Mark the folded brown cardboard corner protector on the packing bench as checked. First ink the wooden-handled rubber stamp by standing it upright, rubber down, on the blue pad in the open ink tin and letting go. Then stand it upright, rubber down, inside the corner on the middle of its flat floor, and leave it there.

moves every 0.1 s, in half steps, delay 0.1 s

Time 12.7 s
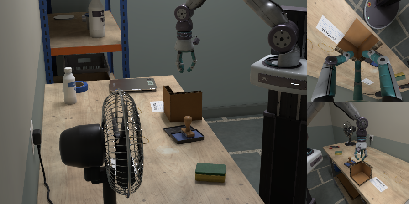C520 R530650743501600500536499407022t500483623i515509623m485509623e571556727

R501504498
hold
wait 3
R499500497
R499500494
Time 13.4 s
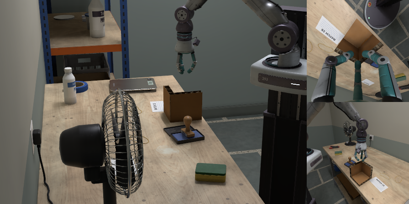C520 R531651743500600500536500407022t500483623i515509623m485509623e571556727

hold
hold
hold
R502506478500492500500t500487500i511506500m489506500
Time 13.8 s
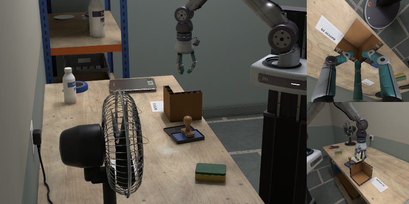C520 R530651742500600500536500407022t500483623i515509623m485509623e571556727

R504514453500486500500t500480500i517510500m483510500
R501520425500478500500
R500522403500472500500
R499522390500468500500
